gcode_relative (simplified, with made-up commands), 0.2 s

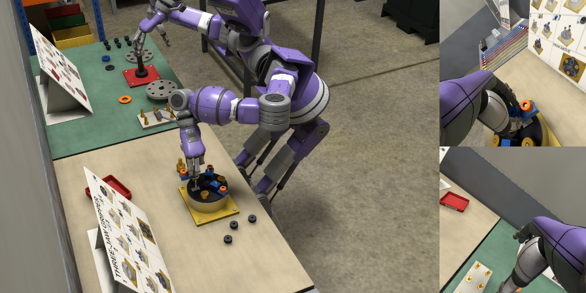R 422 -155 331, 0 0 -100, 100 0 0, 96, tips 15 -12 123, 21 106 124, 4 106 125, -13 107 122. L 491 345 157, 0 0 -100, -9 -100 0, 17, tips 15 -31 124, 23 -64 125, 7 -64 125, -10 -41 58. Base. Camera 888 1447 1211, -32 -70 -64, -90 43 -2

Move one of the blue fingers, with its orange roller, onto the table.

T2 G91 G1 X22.3 Y-37.3 Z4.7 A-0.1 B0.0 C-9.4 S2.8
T2 M100 (ring) 0.0 -0.8 -1.6
